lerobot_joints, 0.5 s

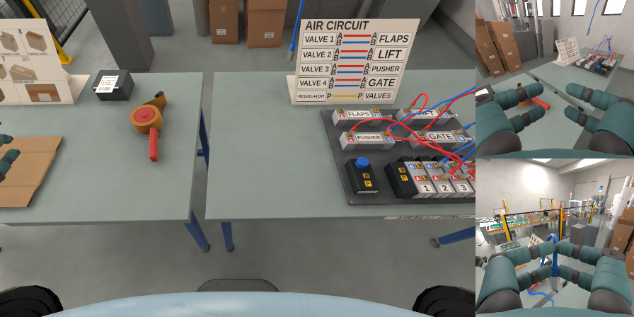R joints 104 42 -33 78 101 -70 85, 518 -172 1619, 60 80 -6, 80 -60 1, 0, tips 19 -7 109, 19 8 109, -19 10 107, -19 -10 108. L joints 2 135 -61 114 51 73 124, 374 401 1164, 67 -71 -21, -73 -68 1, 26, tips 19 21 109, 19 -21 109, -19 -21 109, -19 21 109. Torso joints 791. Base. Head 0 57. Camera 123 1 1478, 54 0 -84, 0 -100 0
{"right_j1.pos": 103.6, "right_j2.pos": 41.8, "right_j3.pos": -32.8, "right_j4.pos": 78.4, "right_j5.pos": 100.9, "right_j6.pos": -70.4, "right_j7.pos": 84.7, "right_grip.pos": 0, "right_thumb_x.pos": 18.6, "right_thumb_y.pos": -6.7, "right_thumb_z.pos": 108.7, "right_index_x.pos": 18.6, "right_index_y.pos": 8.1, "right_index_z.pos": 108.9, "right_middle_x.pos": -18.6, "right_middle_y.pos": 10.2, "right_middle_z.pos": 107.4, "right_ring_x.pos": -18.6, "right_ring_y.pos": -10.3, "right_ring_z.pos": 107.7, "left_j1.pos": 1.8, "left_j2.pos": 134.9, "left_j3.pos": -61.3, "left_j4.pos": 114.0, "left_j5.pos": 51.0, "left_j6.pos": 73.2, "left_j7.pos": 123.8, "left_grip.pos": 24, "left_thumb_x.pos": 18.6, "left_thumb_y.pos": 21.1, "left_thumb_z.pos": 109.2, "left_index_x.pos": 18.6, "left_index_y.pos": -21.5, "left_index_z.pos": 109.2, "left_middle_x.pos": -18.6, "left_middle_y.pos": -21.2, "left_middle_z.pos": 108.7, "left_ring_x.pos": -18.6, "left_ring_y.pos": 21.2, "left_ring_z.pos": 109.0, "t1.pos": 791.4, "forward.pos": 0.0, "left.pos": 0.0, "turn_left.pos": 0.0, "pan.pos": 0.0, "tilt.pos": 57.1}

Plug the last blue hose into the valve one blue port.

{"right_j1.pos": 103.5, "right_j2.pos": 41.8, "right_j3.pos": -32.8, "right_j4.pos": 78.4, "right_j5.pos": 100.9, "right_j6.pos": -70.4, "right_j7.pos": 84.7, "right_grip.pos": 0, "right_thumb_x.pos": 18.6, "right_thumb_y.pos": 2.5, "right_thumb_z.pos": 101.1, "right_index_x.pos": 18.6, "right_index_y.pos": -5.6, "right_index_z.pos": 97.9, "right_middle_x.pos": -18.6, "right_middle_y.pos": -1.6, "right_middle_z.pos": 98.7, "right_ring_x.pos": -18.6, "right_ring_y.pos": 1.9, "right_ring_z.pos": 98.6, "left_j1.pos": 1.8, "left_j2.pos": 134.9, "left_j3.pos": -61.3, "left_j4.pos": 114.0, "left_j5.pos": 51.0, "left_j6.pos": 73.2, "left_j7.pos": 123.8, "left_grip.pos": 24, "left_thumb_x.pos": 18.6, "left_thumb_y.pos": 21.7, "left_thumb_z.pos": 109.2, "left_index_x.pos": 18.6, "left_index_y.pos": -22.4, "left_index_z.pos": 108.9, "left_middle_x.pos": -18.6, "left_middle_y.pos": -21.0, "left_middle_z.pos": 108.7, "left_ring_x.pos": -18.6, "left_ring_y.pos": 21.6, "left_ring_z.pos": 109.0, "t1.pos": 791.4, "forward.pos": 0.0, "left.pos": 0.1, "turn_left.pos": 0.0, "pan.pos": -0.1, "tilt.pos": 57.0}
